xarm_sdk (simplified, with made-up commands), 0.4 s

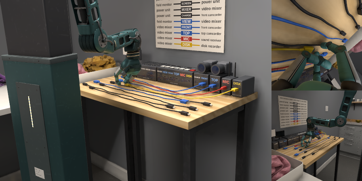R 424 87 11, 16 55 -82, 22 79 58, 31, tips 0 30 106, 19 11 152, -18 10 153. Base. Camera -724 -786 355, 79 55 -26, 56 -83 -5
arm.set_servo_cartesian([423.8, 86.7, 10.6, 144.9, 0.1, 164.3])
arm.set_gripper_position(180)
arm.move_thumb(0.0, 29.6, 106.5)
arm.move_index(18.6, 10.8, 152.3)
arm.move_middle(-18.0, 10.4, 152.5)
base.move(0.0, 0.0, 0.0)

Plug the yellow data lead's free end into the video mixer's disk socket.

arm.set_servo_cartesian([426.3, 74.8, 10.9, 145.0, 0.1, 164.2])
arm.set_gripper_position(185)
arm.move_thumb(0.0, 29.5, 106.6)
arm.move_index(18.6, 11.1, 152.2)
arm.move_middle(-18.6, 10.9, 152.5)
